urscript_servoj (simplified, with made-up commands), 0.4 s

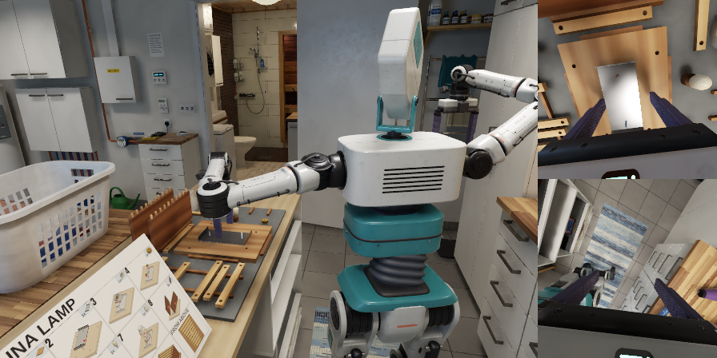R joints -8 122 33 104 -53 103 -150, 349 -369 319, 0 0 -100, 0 -100 0, 128. L joints 107 112 -103 115 -94 95 -106, 257 536 65, 0 0 -100, 94 -33 0, 102. Torso joints 406. Base. Camera -900 454 647, 94 -7 -33, -9 -100 -3
right: servoj([-0.1336, 2.1283, 0.5826, 1.8074, -0.9174, 1.7911, -2.6249])
right: rq_move(0)
left: servoj([1.8643, 1.9540, -1.7965, 2.0064, -1.6444, 1.6588, -1.8433])
left: rq_move(51)
set_torso([0.406])
set_base([0.000, 0.000, 0.0000])

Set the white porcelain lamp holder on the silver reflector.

left: servoj([1.8391, 1.6185, -1.7372, 1.6997, -1.5664, 1.6719, -1.8238])
left: rq_move(45)
set_base([0.000, 0.000, -0.0001])
